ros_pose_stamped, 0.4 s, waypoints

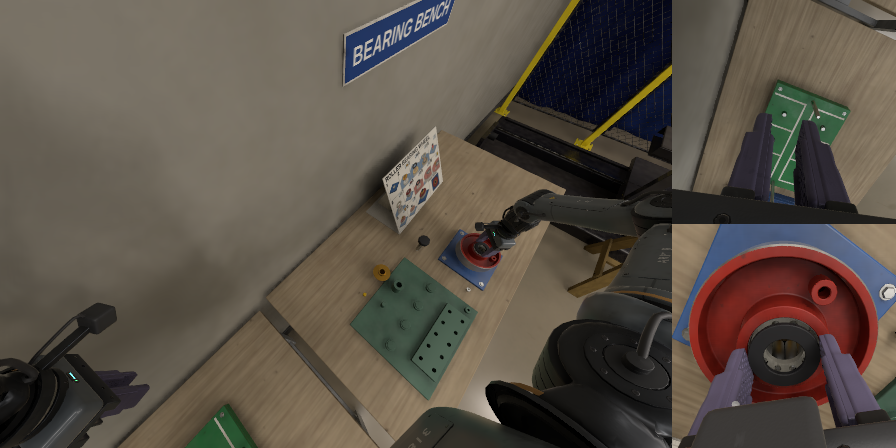R 196 -723 971, 0 1 -100, -83 56 0, 54. L 358 240 1352, 0 0 -100, -91 -42 0, 21. Base. Head -34 59. Camera 216 -38 1765, 42 -29 -86, -57 -82 0
right_pose: {position: {x: 0.1962, y: -0.7228, z: 0.9710}, orientation: {x: -0.469, y: 0.883, z: 0.003, w: 0.003}}
right_gripper: {position: 0.0545}
left_pose: {position: {x: 0.3583, y: 0.2398, z: 1.3519}, orientation: {x: 0.841, y: -0.541, z: 0.000, w: 0.001}}
left_gripper: {position: 0.0208}
base: {forward: 0.0000, left: 0.0000, turn_left: 0.000}
head: {pan: -0.602, tilt: 1.031}

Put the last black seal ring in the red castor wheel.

right_pose: {position: {x: 0.1962, y: -0.7231, z: 0.9641}, orientation: {x: -0.470, y: 0.882, z: 0.001, w: -0.001}}
right_gripper: {position: 0.0695}
left_pose: {position: {x: 0.3586, y: 0.2397, z: 1.3522}, orientation: {x: 0.842, y: -0.540, z: 0.001, w: 0.000}}
base: {forward: -0.0002, left: 0.0000, turn_left: 0.000}
